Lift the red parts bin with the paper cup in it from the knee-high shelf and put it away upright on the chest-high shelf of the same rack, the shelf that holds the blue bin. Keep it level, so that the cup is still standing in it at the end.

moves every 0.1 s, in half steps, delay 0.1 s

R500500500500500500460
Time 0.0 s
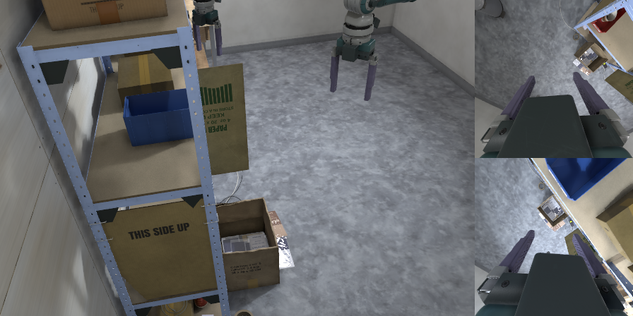C538 R461650591500600500418500558080e465591646 L560637481500600500418500558080e604577515

R500500496498502502460
R501498490496504504460
R502496480495506507500
R501494466491510511500
R501494454488516517460
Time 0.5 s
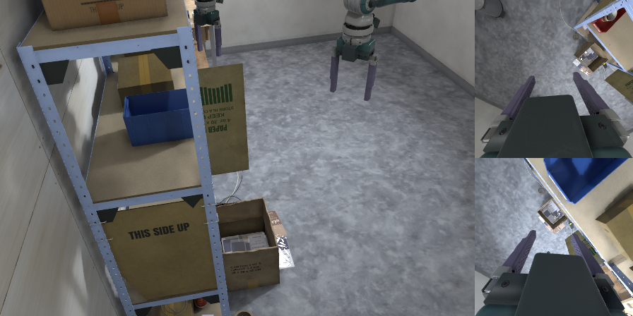C538 R462650588496600497420499560069e465592645 L560637481500600500418500558080e604577515

R502492443484520522462
R504490439482522524500
R504488437480522524500
R504488437480522524500
R502488438480522524500
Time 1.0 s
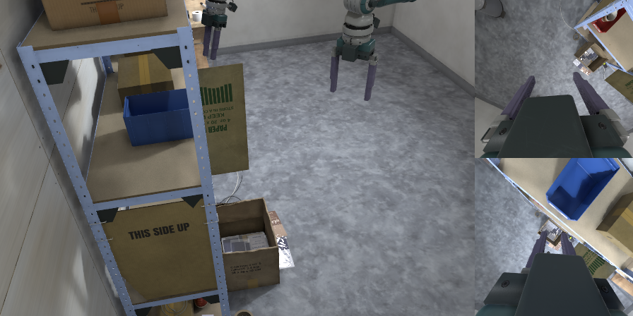C538 R462647573475596485434494575027e469599637 L560637481500600500418500558080e604577515

R502488438482522524500
R504486437482522524500
R504486439482522524500
R504486439480522524500
R502486440480522524500
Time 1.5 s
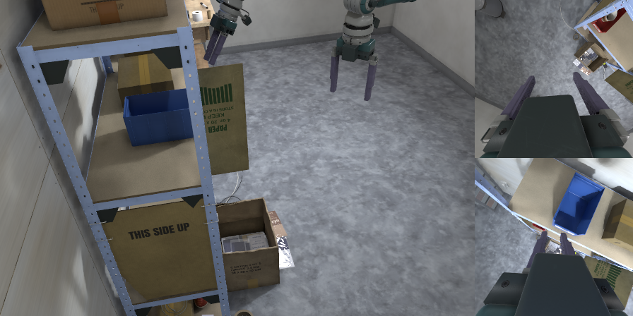C538 R463644557452585478451495587027e476606623 L560637481500600500418500558080e604577515

R504486439482522524500
R505486445484520522500
R503488453486516517500
R502492464487512513500
R502494476491508509500
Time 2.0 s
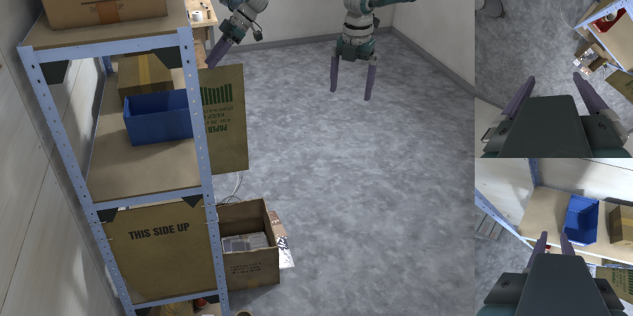C538 R464641543433571477468501595027e485608609 L560637481500600500418500558080e604577515

R501496488496504504500
R502498496498502502500
hold
hold
hold
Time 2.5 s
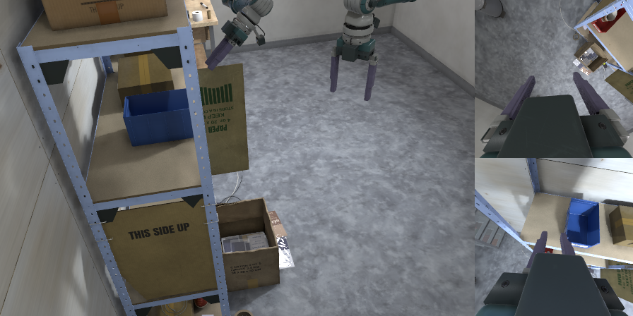C538 R465640540430568477471503596027e487608605 L560637481500600500418500558080e604577515

hold
R498504500 L500504500
R498510500e496508498 L500510500e500510500
R500518500e496516498 L500518500e500518500
R500524500e498524498 L500524500e500526500
R500528500e500530500 L500528500e500530500
R500536500e500538500 L500536500e500538500
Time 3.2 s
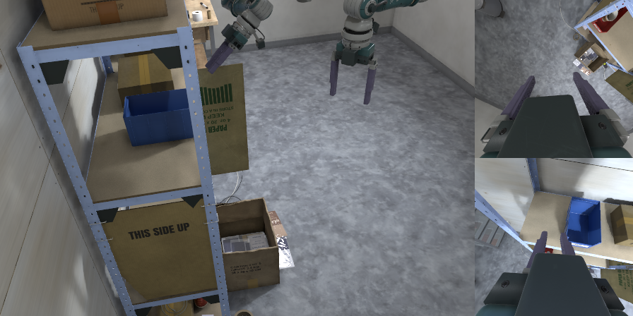C538 R464643540430568477471503596027e487611605 L560641481500600500418500558080e604580515

R502544500e500542500 L500542500e500542500
R500550500e502544500 L500548500e500544500
R500554500e502546502 L500556500e498548502
R500550500e502546502 L500552500e498546500
R500544500e500544500 L500544500e500544500
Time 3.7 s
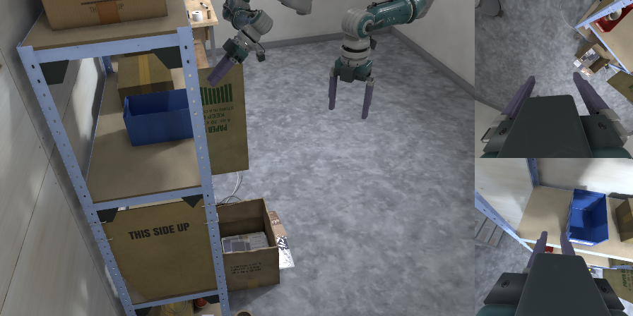C538 R464655540430568477471503596027e487622606 L560653481500600500418500558080e603591516

R500542500e500542500 L500542500e500542500
R500542500e500542500 L500544500e500542500
R500544500e500542500 L500544500e500544500
R500540500e500542500 L500540500e500542500
R500538500e498542500 L500538502e500540500
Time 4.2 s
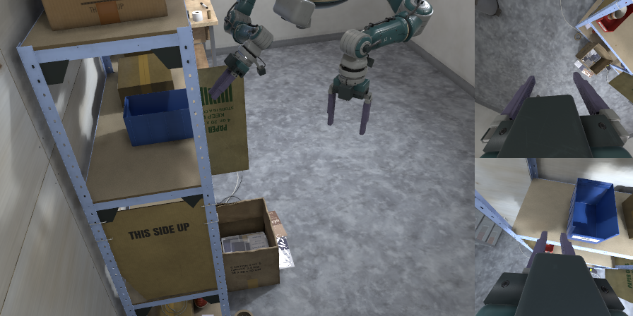C538 R464666540430568477471503596027e487633606 L560663481500600500418500558080e603603516

R500542500e500542500 L500540500e500542500
R500542500e500542500 L500542500e500542500
R500540500e500542500 L500542500e500542500
R500544500e500544500 L500544500e500544500
R500544500e500544500 L500542500e500544500
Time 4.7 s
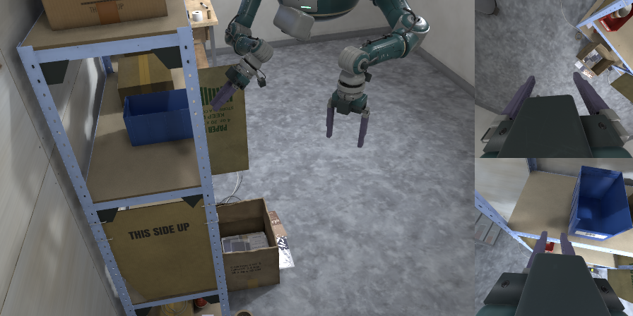C538 R464677540430568477471503596027e487644606 L560675481500600500418500558080e603614516

R500542500e500542500 L500542500e500542500
R500540500e500542500 L500542500e500542500
R500540500e500542500 L500540500e500540500
R500544500e500542500 L500544500e500542500
R500546500e500542500 L500544500e500544500
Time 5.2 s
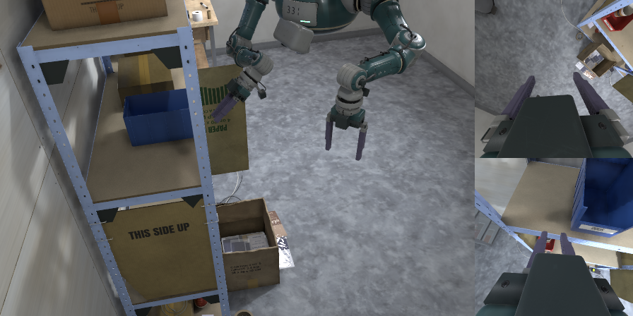C538 R464688540430568477471503596027e487655606 L560686481500600500418500558080e603625516

R500544500e500542500 L500544500e500542500
R500542500e500542500 L500542500e500542500
R500540500e500542500 L500540500e500542500
R500540500e500542500 L500540500e500542500
R500542500e500542500 L500542500e500542500
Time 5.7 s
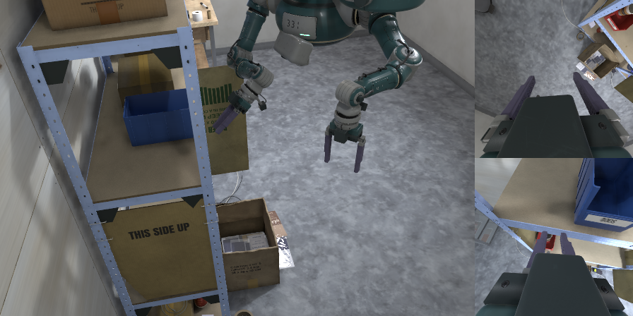C538 R464700540430568477471503596027e487666606 L560697481500600500418500558080e603636516

R500542500e500542500 L500542500e500542500
R500540500e500542500 L500540500e500542500
R500542500e500542500 L500542500e500542500
R500542500e500542500 L500542500e500542500
R500542500e500542500 L500542500e500542500
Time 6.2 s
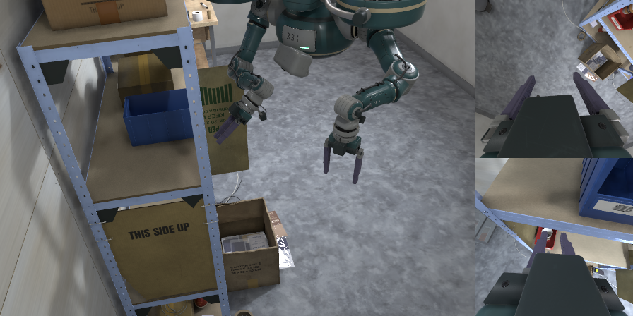C538 R464710540430568477471503596027e487677606 L560708481500600500418500558080e603647516

R500540500e500542500 L500542500e500542500
R500540500e500542500 L500540500e500540500
R500542500e500542500 L500542500e500542500
R500544500e500542500 L500542500e500542500
R500544500e500542500 L500544500e500542500
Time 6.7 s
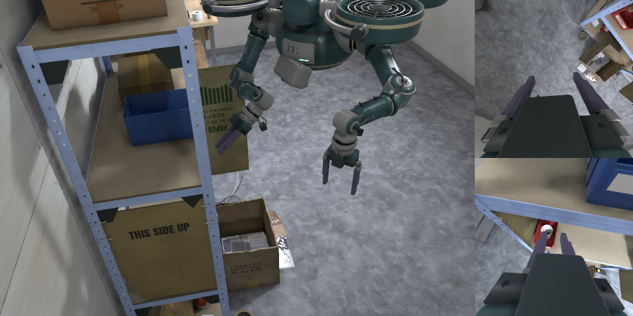C538 R464721540430568477471503596027e487688606 L560719481500600500418500558080e603657516

R500540500e498540500 L500540500e500540500
R500540500e500542500 L500542500e500542500
R500540500e500542500 L500540500e500542500
R500540500e500542500 L500540500e500542500
R500536500e498540498 L500536500e502540500
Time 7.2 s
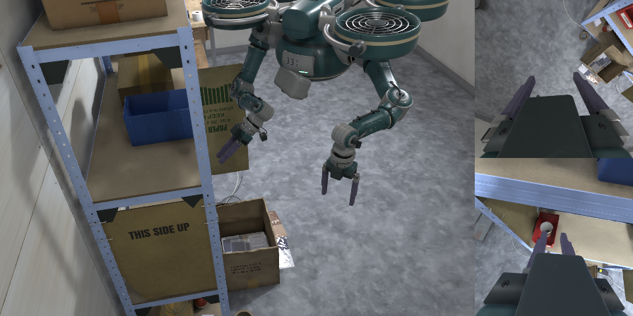C538 R464732540430568477471503596027e487699606 L560730481500600500418500558080e603669516

R500530500e498540496 L500530500e502538498
R500524500e498530498 L500524500e502528498
R500516498e500518498 L500516500e500518500
R500510500e500508500 L500508500
L500504500
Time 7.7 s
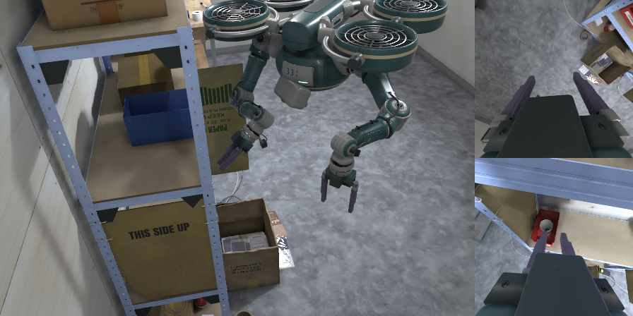C538 R464739540430568477471503596027e487707605 L560737481500600500418500558080e604677515

hold
hold
R500504500 L500504500
R500508500e500508500 L500510500e500506500
R500516500e500516500 L500516500e500516500
R500524500e500526500 L500524500e500526500
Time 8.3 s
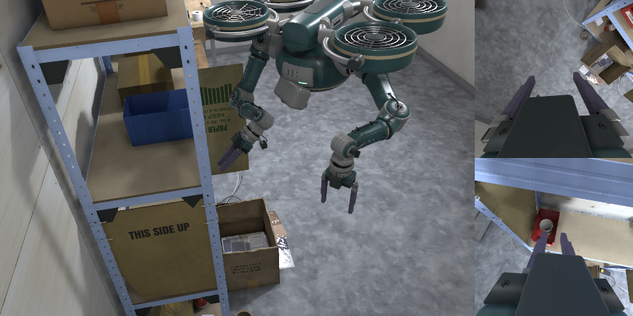C538 R464741540430568477471503596027e487708605 L560738481500600500418500558080e604678515

R500532500e500532500 L500532500e500534500
R500542500e500540500 L500542500e500540500
R500548500e502544500 L500548500e500544500
R500556500e502546502 L500556500e498548500
R500550500e502544502 L500550500e500546500
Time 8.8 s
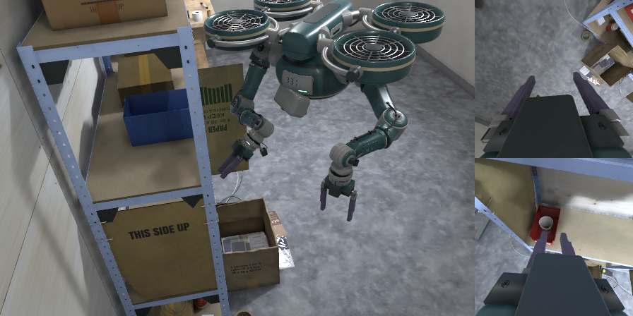C538 R464750540430568477471503596027e487717606 L560747481500600500418500558080e604687516

R500544500e500544500 L500544500e500544500
R500544500e500544500 L500544500e500544500
R500546500e500544500 L500546500e500546500
R500542500e500544500 L500544500e500544500
R500542500e500544500 L500542500e500542500
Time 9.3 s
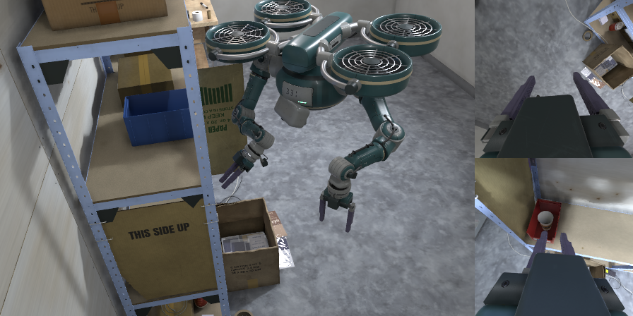C538 R464762540430568477471503596027e487729606 L560760481500600500418500558080e603698516

R500544498e500544500 L500544500e500544500
R500544500e500544500 L500544500e500544500
R500544500e500544500 L500544500e500544500
R500542500e500544500 L500542500e500542500
R500546500e500544500 L500546500e500544500
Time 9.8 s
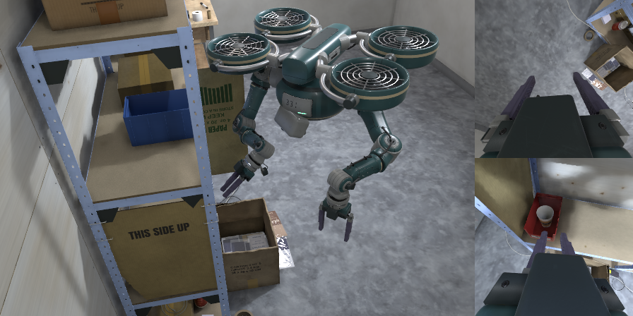C538 R464774540430568477471503596027e487740606 L560771481500600500418500558080e603710516

R500542500e500544500 L500542500e500544500
R500544500e500544500 L500544500e500546500
R500542500e500544500 L500542500e500544500
R500544500e500544500 L500544500e500544500
R500544500e500544500 L500544500e500542500
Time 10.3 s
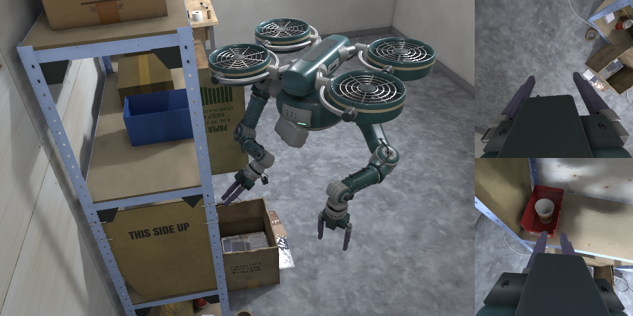C538 R464785540430568477471503596027e487752606 L560783481500600500418500558080e603721516

R500544500e500544500 L500544500e500544500
R500544500e500544500 L500544500e500544500
R500544500e500544500 L500544500e500544500
R500544500e500544500 L500544500e500544500
R500546500e500544500 L500546500e500544500
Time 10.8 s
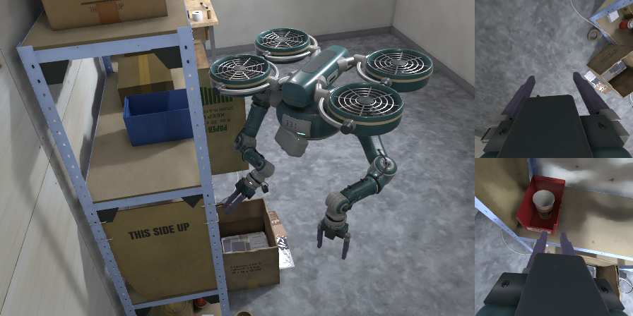C538 R464796540430568477471503596027e487763606 L560794481500600500418500558080e603733516

R500544500e500542500 L500544500e500544500
R500542500e500542500 L500542500e500542500
R500540500e500542500 L500540500e500542500
R500536500e498542498 L500536500e502540500
R500528500e498538498 L500528500e502536498
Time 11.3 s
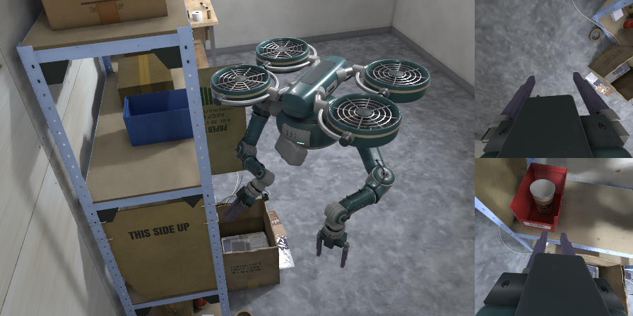C538 R464807540430568477471503596027e487774606 L560804481500600500418500558080e603744516

R500518500e498526498 L500518500e502524500
L500508500
hold
hold
hold
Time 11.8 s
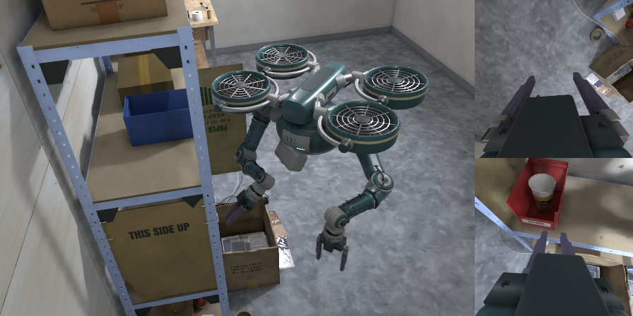C538 R464812540430568477471503596027e487780605 L560809481500600500418500558080e604749515

hold
R490502499500502500500
R473502495500506500500
R449500491500508500500
R430500487500510500500
R418498484500512500500
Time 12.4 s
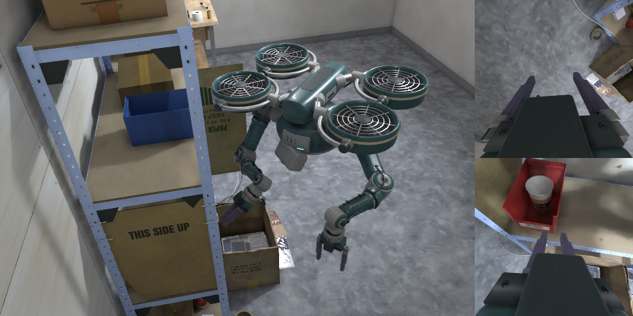C538 R459812539429568480475503597027e486778604 L560809481500600500418500558080e604749515

R420498484500510500500
R441498488500508500500
R461500494500508500500
R484500498
hold
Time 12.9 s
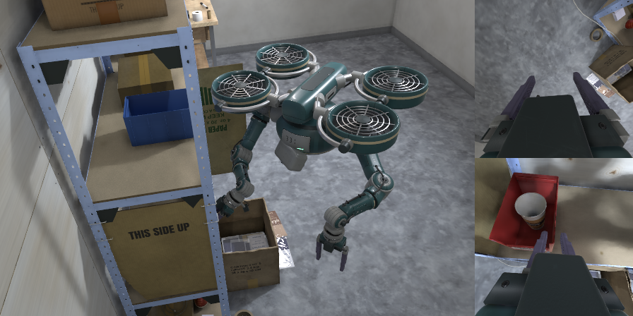C538 R442812536428568486484502599027e482773600 L560809481500600500418500558080e604749515

hold
R494506501
R486514497
R474524497
R465530493
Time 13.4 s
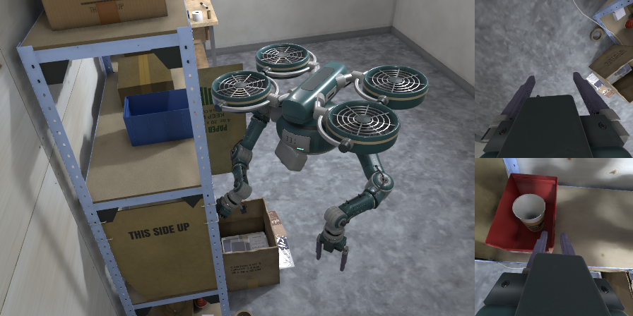C538 R439814536428568487484502599027e482773599 L560809481500600500418500558080e604749515

R457538494
R455540492
R457540492
R461536494
R471528495
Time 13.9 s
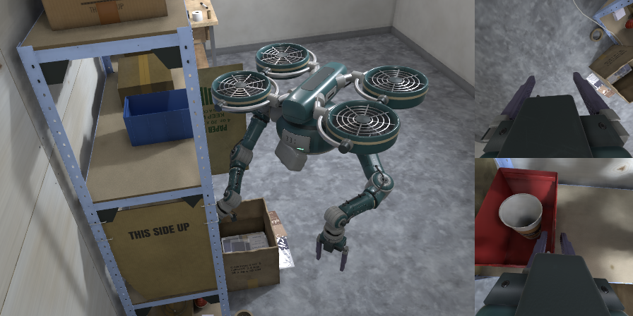C538 R430822534428568487484502599027e483770595 L560809481500600500418500558080e604749515

R481518496
hold
hold
R500500500
hold
hold
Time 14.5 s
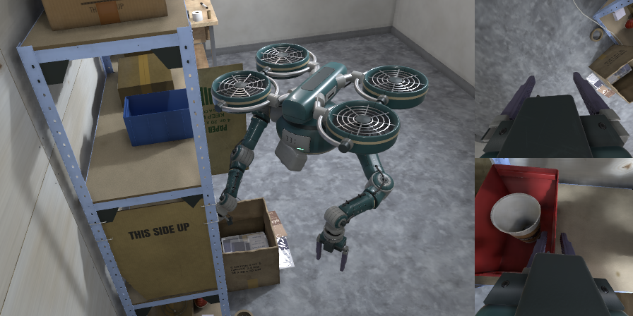C538 R425827533428568487484502599027e484768592 L560809481500600500418500558080e604749515

R500500500500500500473
hold
hold
hold
hold
hold
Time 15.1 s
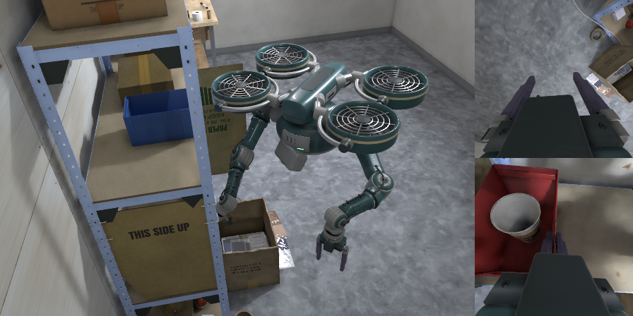C538 R425827533428568487484503599003e484768592 L560809481500600500418500558080e604749515

hold
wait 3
R500494500
R500486500
R500472500
R498462496
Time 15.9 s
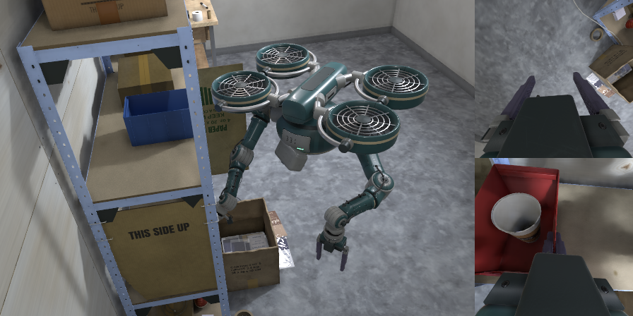C538 R425825534428569487484502599003e484768592 L560809482500600500418500558080e604749515

R498466496
R498476498
R498486498
hold
R498496498496500502500
